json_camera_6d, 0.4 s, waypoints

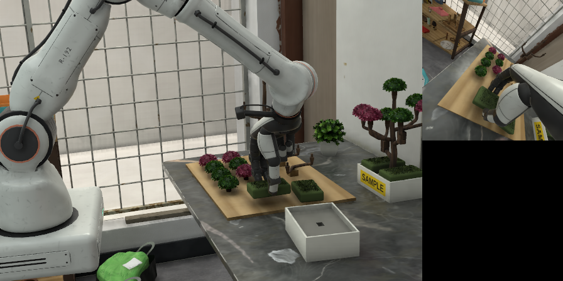R 135 98 1424, 6 96 27, -21 -25 94, 53, tips 22 28 176, 33 102 178, 9 103 178, -14 57 87, -30 57 79. Base. Camera 544, -6 -96 -27
{"arm": {"position": [0.135, 0.098, 1.424], "rotation": [-0.976, 0.110, -0.189, -0.211, -0.250, 0.945], "gripper": 0.053, "thumb": [0.022, 0.028, 0.176], "index": [0.033, 0.102, 0.178], "middle": [0.009, 0.103, 0.178], "ring": [-0.014, 0.057, 0.087], "little": [-0.030, 0.057, 0.079]}, "base": [0.000, 0.000, 0.000]}

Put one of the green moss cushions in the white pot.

{"arm": {"position": [0.161, 0.076, 1.355], "rotation": [-0.979, 0.102, -0.174, -0.195, -0.257, 0.946], "gripper": 0.038, "thumb": [0.023, 0.043, 0.174], "index": [0.032, 0.095, 0.177], "middle": [0.009, 0.095, 0.176], "ring": [-0.014, 0.058, 0.082], "little": [-0.030, 0.058, 0.075]}, "base": [0.000, 0.000, 0.000]}
